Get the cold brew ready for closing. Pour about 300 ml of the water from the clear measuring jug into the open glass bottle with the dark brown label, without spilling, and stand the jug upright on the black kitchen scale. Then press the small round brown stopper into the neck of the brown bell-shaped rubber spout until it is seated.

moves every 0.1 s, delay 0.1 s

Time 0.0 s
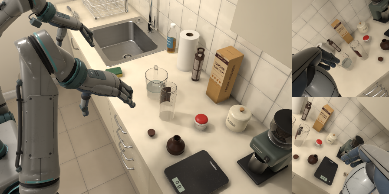C546 R476609350501600501591499541093t515490622i521603619m504605623r487605619l472601598e447628284 L439614423501600500409501459093t515510622i521397619m504395623r487394619l472398598e350621426

hold
Lt500502500i500498499m500499500
Lt500509498i500490495m500494497r500497499l500499500
Lt498518493i500480488m500485491r500491495l499494496
Lt500522487i500476482m500479485r500480487l499489492
Lt502518486i500484486m500481485r500480485l498484485
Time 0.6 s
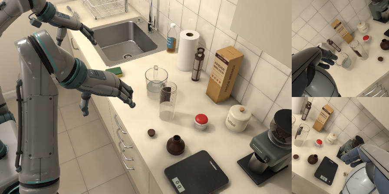C546 R476609350501600501591499541093t515490622i521603619m504605623r487605619l472601598e447628284 L439614423501600500409501459093t514527616i521378608m504381615r487385614l471393595e350621426

Lt500510489i500493492m500490490r500485488l498485485
Lt500504495i500497496m500494494r500495494
Lt499501498r500495495
Ll499497495
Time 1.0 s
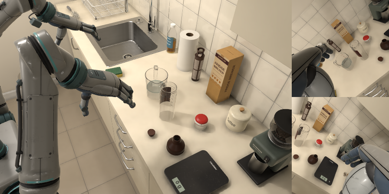C546 R476609350501600501591499541093t515490622i521603619m504605623r487605619l472601598e447628284 L439614423501600500409501459093t515537606i521370599m504369604r487370602l469378580e350621426

Lm500499499
L502502499499501500500
L506504498497502499500
L510506497496503498500
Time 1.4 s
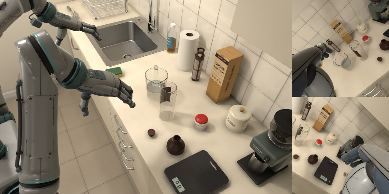C546 R476609350501600501591499541093t515490622i521603619m504605623r487605619l472601598e447628284 L440615423501600498408500461093t515537605i521369599m504368603r487367600l468376577e350621427

L514508496494504497500
L517510495492504496500
L521511494491505496500e504504507
L523512492490506495500e505504508
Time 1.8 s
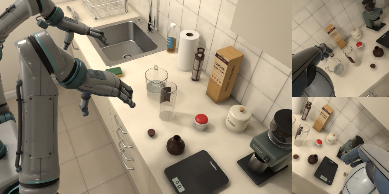C546 R476609350501600501591499541093t515490622i521603619m504605623r487605619l472601598e447628284 L448619420505599487406501467093t515537605i521369599m504368603r487367600l468376576e352623430

L525513491488506493500e505507512
L527513491486506492500e505509514
L529514492485506491500e506510515
L531513492484506489500e506511516
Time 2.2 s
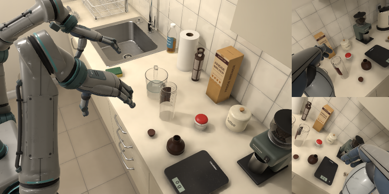C546 R476609350501600501591499541093t515490622i521603619m504605623r487605619l472601598e447628284 L460624415514593467403505476093t515537605i521369599m504368603r487367600l468376576e355626435

L532512493483505488500
L532511495483503487500
L531510498482501486500
L531510502482500485500e505516517
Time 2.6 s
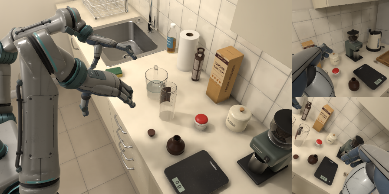C546 R476609350501600501591499541093t515490622i521603619m504605623r487605619l472601598e447628284 L475629412527578444404518478093t515537605i521369599m504368603r487367600l468376576e359632443

L530509506482498485500
L529510510482495485500
L528510515482493484500
L525512520482490485500
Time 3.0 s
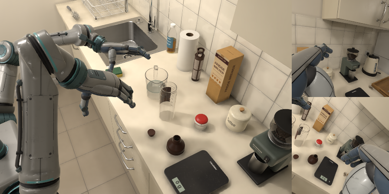C546 R476609350501600501591499541093t515490622i521603619m504605623r487605619l472601598e447628284 L488632415545552428411531467093t515537605i521369599m504368603r487367600l468376576e362640450

L522514526482488486500
L519516530483486487500
L516520534485484488500
L512524537486482490500
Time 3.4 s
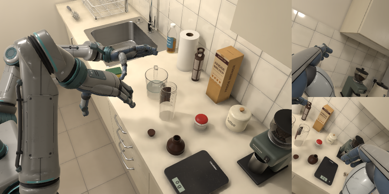C546 R476609350501600501591499541093t515490622i521603619m504605623r487605619l472601598e447628284 L498638428568523430427536441093t515537605i521369599m504368603r487367600l468376576e363649457

L508527538486481492500e500520511
L504530539487481493500
L500534540488480496500
L496535539489480497500e498518508
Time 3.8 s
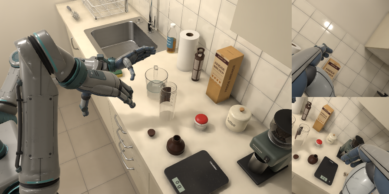C546 R476609350500600501591499541093t515490622i521603619m504605623r487605619l472601598e447628284 L501650446587504450451528417093t515537605i521369599m504368603r487367600l468376576e363657461

L492536537490480498500e498520508
L490537534490481500500e498518507
L488537531491482501500e498517506
L486536527493483502500e498513504
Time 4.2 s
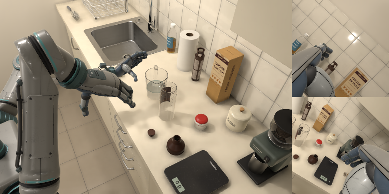C546 R476609350501600501591499541093t515490622i521603619m504605623r487605619l472601598e447628284 L497666463597498477478515404093t515537605i521369599m504368603r487367600l468376576e362666464

L485534524493484503500e498511503
L485531520494486503500e498511503
L485528516495488503500e497511503
L487524514495490503500e498508502
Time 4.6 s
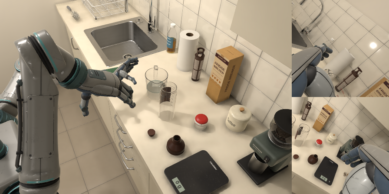C546 R476609350500600501591499541093t515490622i521603619m504605623r487605619l472601598e447628284 L490681473600502499499505400093t515537605i521369599m504368603r487367600l468376576e361671466

L489519511496492502500e499505501
L491515507497494502500e499504501
L494511505498495502500e499503501
L497505503
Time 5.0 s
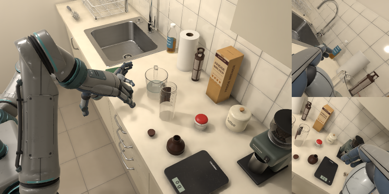C546 R476609350501600501591499541093t515490622i521603619m504605623r487605619l472601598e447628284 L486688477599505509509500400093t515537605i521369599m504368603r487367600l468376576e360673466

hold
L500500500
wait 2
L500504500
L501510500
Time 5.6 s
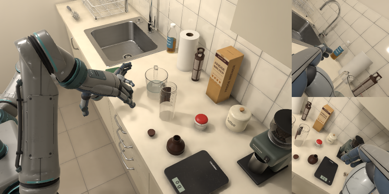C546 R476609350501600501591499541093t515490622i521603619m504605623r487605619l472601598e447628284 L486689478599505509509500400093t515537605i521369599m504368603r487367600l468376576e360673466

L503517500
L507522500i500501501r500502502l501501502
L514525501t500496503i500503502m500501501
L521527501t500497502i500505504m500504504r500504504l501503504
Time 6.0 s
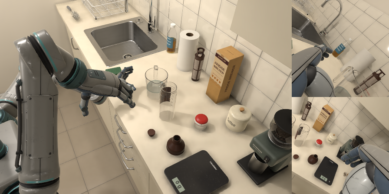C546 R475609350501600501591499541093t515490622i521603619m504605623r487605619l472601598e447628284 L489698478599505509509500400093t515536606i521370600m504368603r487369601l468377578e365676466

L526524502t500495503i500503502m500502501
L528521503i500504504m500504504r500504503l501503504
L526517502t500496503i500501501m500501501
L524513502t500491506i500504503m500503502r500503502l501502502
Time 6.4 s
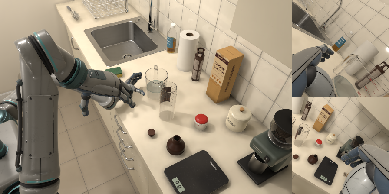C546 R476609350501600501591499541093t515490622i521603619m504605623r487605619l472601598e447628284 L501707479599505509509500400093t515531609i521375604m504372607r487373604l470380582e378680463

L523508502t500498501i500501500m500501500
L523505502t500494503i500503502m500502501r500502502l500501502
L520503502t500500499i500499500m500499500l500501501
L517502502t500494504i500501501m500500501r500502502l500501502e513506493
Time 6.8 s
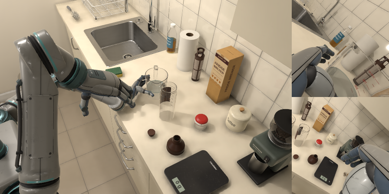C546 R476609350501600501591499541093t515490622i521603619m504605623r487605619l472601598e447628284 L511710480599505509509500400093t515526612i521377605m504374607r488375607l470381584e387683459

L513501502t500503499i500502502m500503504e509508495
L509500501t500496503i500502501m500501501r500503502l501502502e506504496
L505501501m500500499
Lt500495504i500501500m500500499r500503502l501502502
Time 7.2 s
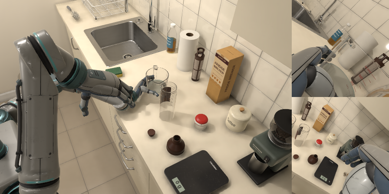C546 R476609350501600501591499541093t515490622i521603619m504605623r487605619l472601598e447628284 L516710480599505509509500400093t515525613i521378606m504374609r488378609l471384586e390685457

Li500501501
L500500501t500497503r500501501
hold
hold
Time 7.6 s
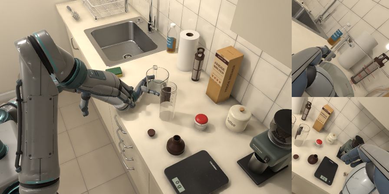C546 R476609350501600501591499541093t515490622i521603619m504605623r487605619l472601598e447628284 L516710480599505509509500400093t515522617i521379607m504375609r488380610l471385587e391685457

hold
Lt500498501i500501501m500501501l500501501
Lt500497501
Lt500501499i500503503m500504504r500505504l500503503
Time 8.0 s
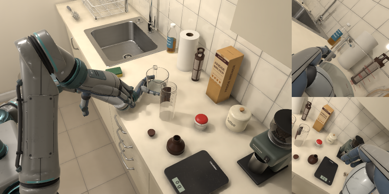C546 R476609350501600501591499541093t515490622i521603619m504605623r487605619l472601598e447628284 L516710480599505510510500400093t515519618i521380608m504376609r488380610l471385588e391685457

Li500503503l500503503
Lt500502498i500504503m500504503r500506504l500504504
Lt500500499i500505504m500505504r500507504l500505504
Lt500498501i501500500m500505504r500502501l500505504
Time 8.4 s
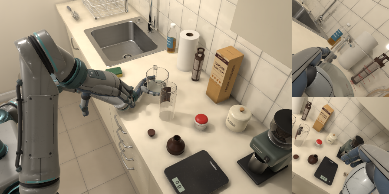C546 R476609350501600501591499541093t515490622i521603619m504605623r487605619l472601598e447628284 L516710480599505510510500400093t515520617i521384611m504381614r488386615l471390592e390685457

Lt500497501i500499499m500504503l500505503
Lt500497501m500505503l500505503
Lt500498501m500505503l500505503
Lt500499501m500505503l500504503
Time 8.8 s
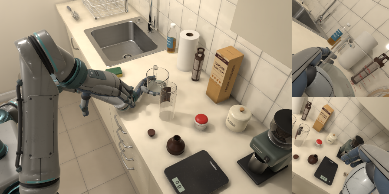C546 R476609350501600501591499541093t515490622i521603619m504605623r487605619l472601598e447628284 L516710480599505509509500400093t515517618i521383610m504387618r488386614l471396596e391685457

Lt500498501m500500501l501500500
Lt500498501m500499499l500499500
Lt500495501i500503501m500503500r500502501l500497498
Lt501485503i500508504m500507502r500503501l500498499
